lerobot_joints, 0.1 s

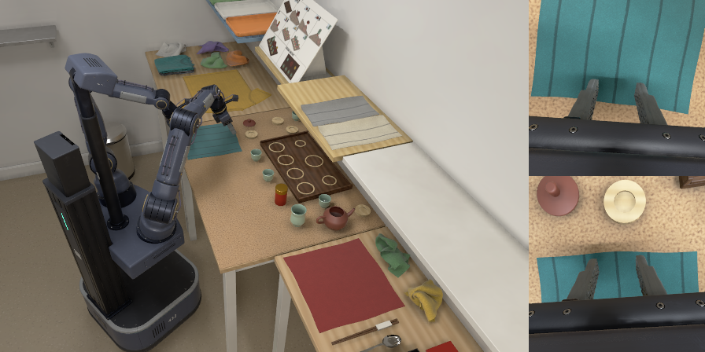R joints -37 46 -12 63 -32 69 64, 606 -34 850, 37 -20 -91, -46 -89 0, 46. L joints -21 9 9 111 -26 48 14, 427 72 851, 37 -19 -91, -46 -89 0, 46. Torso joints 280. Base. Camera -546 -1242 1993, 57 49 -65, 67 -74 3
{"right_j1.pos": -36.7, "right_j2.pos": 45.9, "right_j3.pos": -11.5, "right_j4.pos": 63.3, "right_j5.pos": -32.0, "right_j6.pos": 68.8, "right_j7.pos": 63.8, "right_grip.pos": 42, "left_j1.pos": -20.9, "left_j2.pos": 8.9, "left_j3.pos": 9.4, "left_j4.pos": 110.8, "left_j5.pos": -26.0, "left_j6.pos": 47.6, "left_j7.pos": 14.0, "left_grip.pos": 41, "t1.pos": 280.0, "forward.pos": 0.0, "left.pos": 0.0, "turn_left.pos": 0.0}

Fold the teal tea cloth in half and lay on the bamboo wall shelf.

{"right_j1.pos": -36.6, "right_j2.pos": 46.5, "right_j3.pos": -11.9, "right_j4.pos": 66.0, "right_j5.pos": -32.3, "right_j6.pos": 65.7, "right_j7.pos": 65.3, "right_grip.pos": 42, "left_j1.pos": -20.6, "left_j2.pos": 10.7, "left_j3.pos": 8.7, "left_j4.pos": 113.0, "left_j5.pos": -27.8, "left_j6.pos": 43.7, "left_j7.pos": 15.6, "left_grip.pos": 41, "t1.pos": 280.0, "forward.pos": 0.0, "left.pos": 0.0, "turn_left.pos": 0.0}
